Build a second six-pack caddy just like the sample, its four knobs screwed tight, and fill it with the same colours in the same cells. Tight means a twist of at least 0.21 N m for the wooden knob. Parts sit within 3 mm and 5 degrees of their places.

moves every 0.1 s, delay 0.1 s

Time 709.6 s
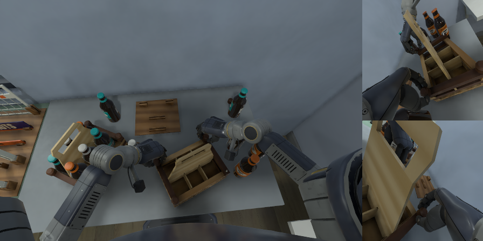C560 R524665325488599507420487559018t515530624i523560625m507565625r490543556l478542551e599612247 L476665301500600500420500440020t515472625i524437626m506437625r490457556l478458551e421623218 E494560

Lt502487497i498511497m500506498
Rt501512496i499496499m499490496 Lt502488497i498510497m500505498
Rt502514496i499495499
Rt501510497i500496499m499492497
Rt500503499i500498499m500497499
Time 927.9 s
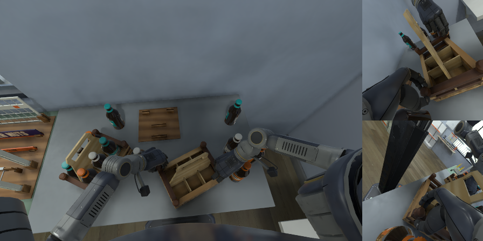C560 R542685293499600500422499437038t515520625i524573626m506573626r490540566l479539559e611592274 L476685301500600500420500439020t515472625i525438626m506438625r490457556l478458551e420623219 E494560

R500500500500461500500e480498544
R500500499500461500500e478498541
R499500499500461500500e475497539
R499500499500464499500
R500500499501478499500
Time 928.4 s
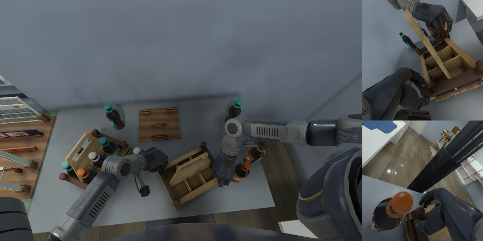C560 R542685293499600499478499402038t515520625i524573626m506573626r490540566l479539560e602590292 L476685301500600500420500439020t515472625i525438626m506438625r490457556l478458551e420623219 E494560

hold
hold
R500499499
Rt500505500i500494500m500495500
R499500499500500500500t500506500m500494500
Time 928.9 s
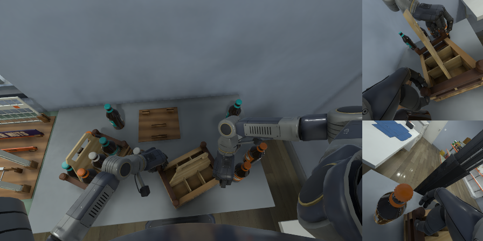C560 R542685293500600500491500400038t515520625i524573626m506573626r490540566l479539560e598590297 L476685301500600500420500439020t515472625i525438626m506438625r490457556l478458551e420622219 E494560

Ri500493500m500494500
Rt500505500i500493500m501494500
R500499499t500505500i500493500m501494500
Rt500505500i500499499m500494500
R500500500500501500500t500502499i499496498m500498499
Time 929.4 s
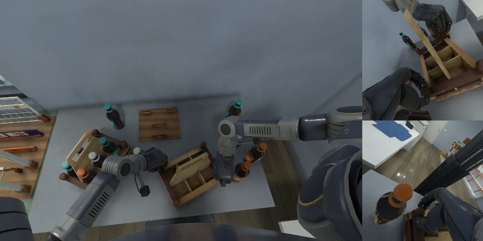C560 R542685293500600500491500400022t515527625i524565626m507564626r490540566l479539560e598590297 L476685301500600500420500439020t515472625i525438626m506438625r490457556l478458551e420623219 E494560

R500500500500507500500t501510498i499492498m499496498r500500499l500501499
R500499499500513500500t502516495i498488497m500493496r500500497l501500497
R500499499500515500500t502515496i498490498l501500497
R499499499500516500500t503516495i498490497m500492497r500500497l501500497
R499499499500516500500r500500497l501500497e510500487
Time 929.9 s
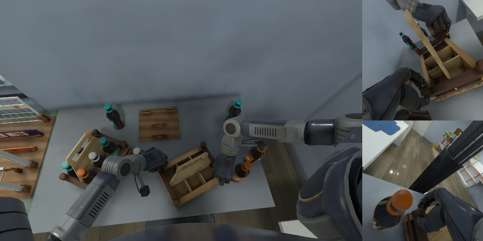C560 R543685293500600499472499404020t513528624i524563626m507563625r490540563l479539557e601591293 L476685301500600500420500439020t515472625i525438626m506438625r490457556l478458551e420622219 E494560

R500499499500515500500t504516495e510499487
R500499499500515500500t504517495r500500497l500500498e510500486
R500499499500516500500i498490497m499492497l500500498e510500484
R500499498501516500500t505517495r500501497l500500498
R500499498501516500500t505518495i498489497l500501498
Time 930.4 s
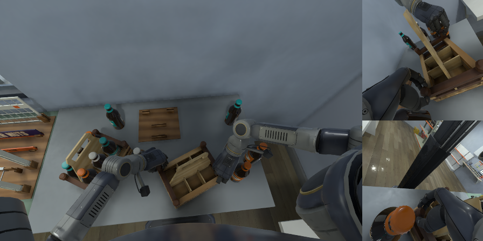C560 R543685293500600499445499417019t513528624i524563626m506563625r490540559l479539554e606591285 L476686301500600500420500439020t515472625i525438626m506438625r490457556l478458551e420623219 E494560

R500499499500515500500
R500499499500515500500t505519495r500501499
R500499499501516500500t505519494l500501499
R500499499501516500500m500492496r499501499
R500499499500515500500t505520494i498488496r499501499l500501499e507499485
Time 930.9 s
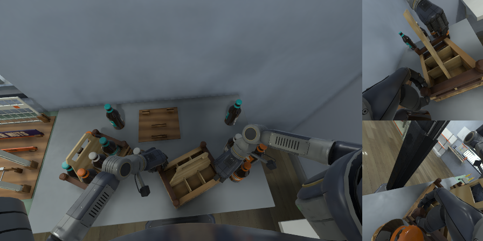C560 R543685293499600500423500437019t514528624i524563626m506562625r490541557l479541552e611592275 L476686301500600500420500439020t515472625i525438626m506438625r490457556l478458551e420623219 E494560

R500499499500515500500m500491496r500501499e506498485
R500498499500516500500t505521494r500502499e506498483
R500499499501516500500
R500498498501515500500
R500498498500515500500
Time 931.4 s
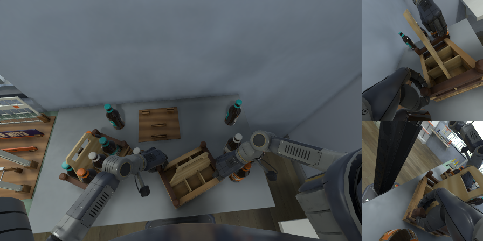C560 R543685293499600500406499465019t514529624i524563626m506563625r490543556l478541551e614592264 L476685301500600500420500440020t515472625i525438626m506438625r490457556l478458551e420623219 E494560

R500498499500516500500
R499498499501516500500
R499499499501516500500
R499498499500516500500
R499498499500515500500
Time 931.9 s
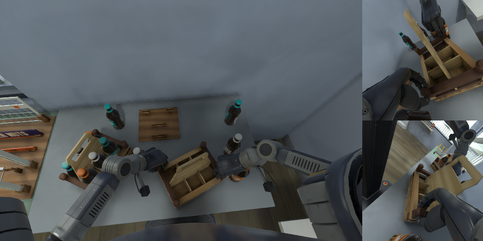C560 R542685293499600500400499491019t513529624i524562626m506562625r490543556l478541551e615592256 L476685301500600500420500440020t515472625i525438626m506438625r490457556l478458551e420623219 E494560

R499498499500515500500t507521493i497488496e502496488
R499499499500516500500e502496488
R499499499501515500500
R499498498501511500500
R499498499500508500500
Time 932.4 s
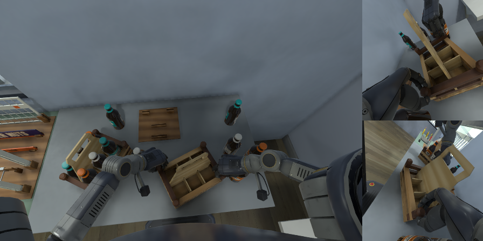C560 R542685293499600501402499519019t514529624i524562626m506562625r490543556l478541551e616591248 L476686301500600500420500439020t515472625i525438626m506438625r490457556l478458551e420623219 E494560

R499498499500506500500
R499498499500505500500
R500499499500505499500
R500499499500505499500
hold
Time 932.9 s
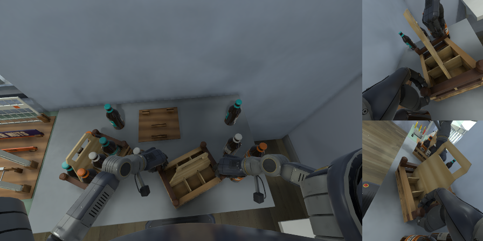C560 R542685293500600500404500529019t514529624i524563626m506562625r490543556l478541551e615591245 L476686301500600500420500440020t515472625i525438626m506438625r490457556l478458551e420623219 E494560

Lt503488497m500503498
R499498499501501500500
hold
hold
hold
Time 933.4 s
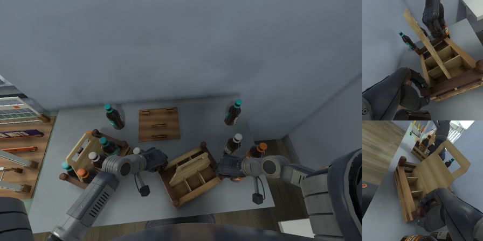C560 R542685293500600501405499531020t513527625i524563626m507563625r490543556l478541551e615591244 L476686301500600500420500439019t515472625i525438626m506438625r490457556l478458551e420623219 E494560

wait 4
Rt504511497i499494498m500495498
Rt500501500i500499500m500499500
Rt500499500i500502500m500502500
Rt500498500i500503500m500503500
Rt501497500i500504500m500504500
R500499499t501494500i500509500m500508500r500499502l500499501
Rt501493500m500508500r500496503l500498505
Rt501497500r500499505l500499504
Rr500499503l501499503
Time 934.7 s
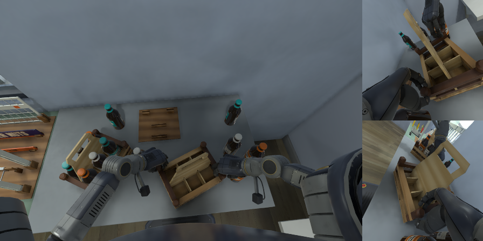C560 R542685293500600501405499531036t514520625i524572626m507571625r490542557l478540552e615591244 L476686301500600500420500439019t515472625i525438626m506438625r490457556l478458551e420623219 E494560

Rr500501505l501500502
Re499502497
R499500498l500500502
R499501498500491500500r500500502
R500501499500475500500l500500502e502499528
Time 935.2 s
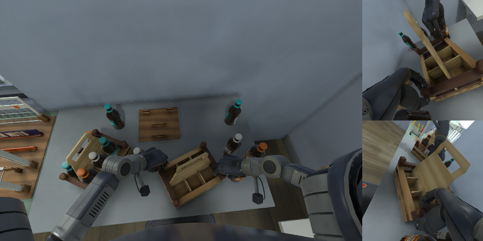C560 R542685293500600501405499530038t515520625i524573626m507573625r490541564l478539557e616591246 L476685301500600500420500440019t515472625i525438626m506438625r490457556l478458551e420623219 E494560

R500500500500464500500
R499499500500461500500r500499501l500500502
R500499500500461500500
R500500499500461500500
R499500499500461500500l501500500
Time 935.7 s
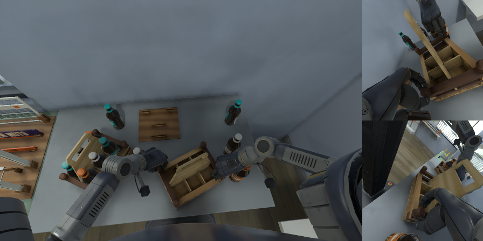C560 R542685293499600501405500470038t515520625i524573626m507573625r490540566l478539559e615592262 L476686301500600500420500440019t515472625i525438626m506438625r490457556l478458551e420623219 E494560

R499499499500461500500e485498546
R500499499500461499500e482496546
R500500499500462499500e479497543
R499500499500462500500e477498540
R500499499500461500500e475497537
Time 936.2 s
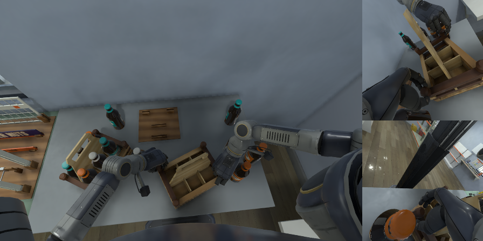C560 R542685293499600500450500413038t515520625i524573626m507573625r490540566l479539559e606591286 L476686301500600500420500440019t515472625i525438626m506438625r490457556l478458551e420623219 E494560

R500499499500470500500e479497527
R500500499500486500500
hold
hold
hold
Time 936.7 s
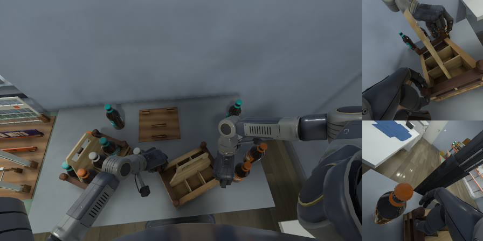C560 R542685293499600499491499400038t515520625i524573626m507573625r490540566l479539559e598590297 L476685301500600500420500440019t515472625i525438626m506438625r490457556l478458551e420622219 E494560

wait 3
R500500499
hold
hold
Lt502487496m500502499
Rt500505500i500493500m500495500
R500500499t500506500
R501500498t500506500i500492500m500494500
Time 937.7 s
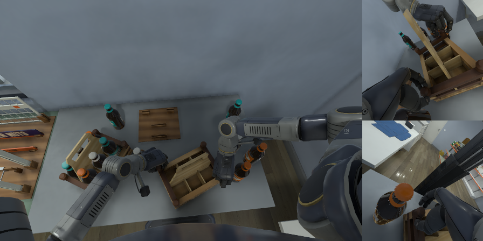C560 R542685293499600499490499400033t515522625i524570626m507571626r490540566l479539559e598590297 L476686301500600500420500439019t515472624i525438626m506438625r490457556l478458551e420623219 E494560

Rt500506500i500492500m500494500
Rt500505500i500492500m500494500
Rt500501500i500497499m500494500
Rt501508498i499494498m500497499
Rt502521493i498488496m499492496r500500498l500500498
Rt503527490i497486495m499489494r500500497
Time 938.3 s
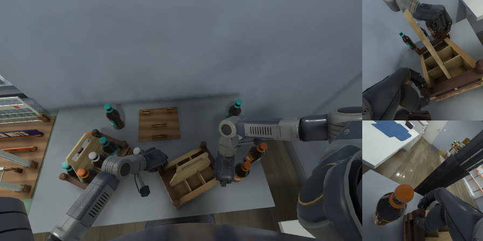C560 R543685292499600499490499400021t515527625i525562626m507564626r490540566l479539559e598590297 L476686301500600500420500439019t515472624i525438626m506438625r490457556l478458551e420622219 E494560

Rt503525491r500500497l500500497
R500499499i497486495m500488495r500500497
R500499499500503500500r500500497l501501498
R500499499500506499500r500500497l501501498
R500499499501507500500
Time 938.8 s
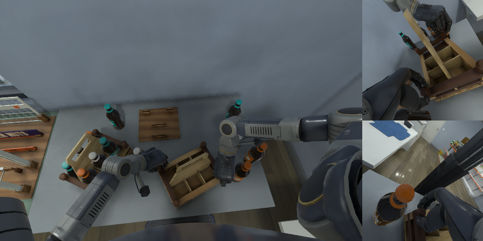C560 R543686292500600499486499401018t514529624i525561626m506564625r490540561l479540555e599590296 L476686301501600500420500439019t515472624i525438626m506438625r490457556l478458551e420622219 E494560

R500499499501507500500r500501497l500500498
R500499499500507500500t504527490i496484494m499486494l500500498
R500499499500507500500t506531488i496483494m499485493r500501498l500500498
R499499499501507500500t507534486i496482493m499483492r500501498l500501498
R499499499501507500500
